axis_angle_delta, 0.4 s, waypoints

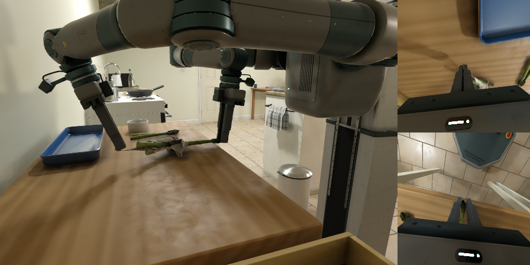R 382 -8 23, 14 3 -99, -28 96 -1, 17. L 683 138 60, -34 -7 -94, 20 -98 0, 2. Base. Camera 539 742 235, -10 -96 -24, -99 11 -2

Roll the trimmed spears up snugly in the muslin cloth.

right position: 0.0 0.0 0.0; gripper: 1.5
left position: -0.1 0.0 0.0; rotation: 0.67 -0.74 0.08 0.1; gripper: 0.2
